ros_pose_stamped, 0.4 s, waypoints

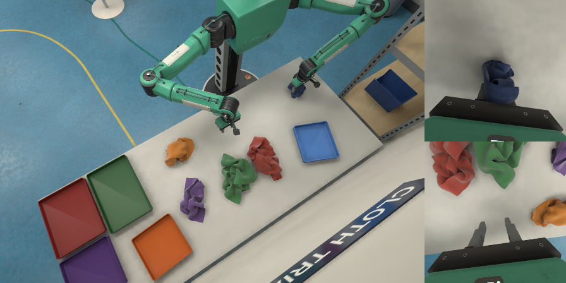R 481 -425 970, 0 0 -100, 0 -100 0, 44. L 431 116 809, -1 0 -100, 6 -100 0, 23. Base. Camera 846 -719 2015, -31 17 -94, 52 85 -1
right_pose: {position: {x: 0.4813, y: -0.4249, z: 0.9704}, orientation: {x: -1.000, y: -0.001, z: 0.000, w: 0.001}}
right_gripper: {position: 0.0437}
left_pose: {position: {x: 0.4309, y: 0.1163, z: 0.8085}, orientation: {x: -1.000, y: -0.028, z: 0.003, w: 0.001}}
left_gripper: {position: 0.0233}
base: {forward: 0.0000, left: 0.0000, turn_left: 0.000}

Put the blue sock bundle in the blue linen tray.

right_pose: {position: {x: 0.4811, y: -0.4249, z: 0.9705}, orientation: {x: -1.000, y: -0.001, z: 0.000, w: 0.001}}
left_pose: {position: {x: 0.4372, y: 0.1140, z: 0.8356}, orientation: {x: -1.000, y: -0.026, z: 0.003, w: 0.001}}
left_gripper: {position: 0.0110}
base: {forward: 0.0001, left: 0.0000, turn_left: 0.000}
